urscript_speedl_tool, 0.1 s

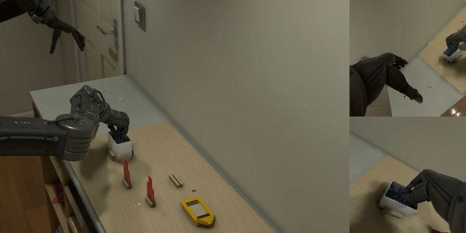R -174 812 1382, -1 98 22, 94 -7 33, 0, tips 13 31 104, 14 45 106, 5 38 54, -8 35 48, -19 35 44. L -353 583 1540, 0 100 0, -95 0 -31, 81, tips 13 10 103, 18 -89 104, 3 -90 105, -11 -90 102, -24 -88 86. Base. Camera 1767, 0 48 88, 100 -1 0

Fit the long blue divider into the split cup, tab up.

speedl(in_tool([-0.061, -0.008, -0.063, 0.06, -0.09, 0.01]), a=5) # right
rq_move(249) # right
set_thumb([-0.010, -0.024, 0.000]) # right
set_index([-0.010, 0.029, 0.000]) # right
set_middle([0.000, 0.000, 0.000]) # right
set_ring([0.000, 0.000, 0.000]) # right
set_little([0.000, 0.000, 0.000]) # right
speedl(in_tool([0.000, 0.000, 0.000, 0.00, 0.00, 0.00]), a=5) # left
rq_move(0) # left
set_thumb([0.000, 0.000, 0.000]) # left
set_index([0.000, 0.000, 0.000]) # left
set_middle([0.000, 0.000, 0.000]) # left
set_ring([0.000, 0.000, 0.000]) # left
set_little([0.000, 0.000, 0.000]) # left
set_base([0.000, 0.000, 0.00])
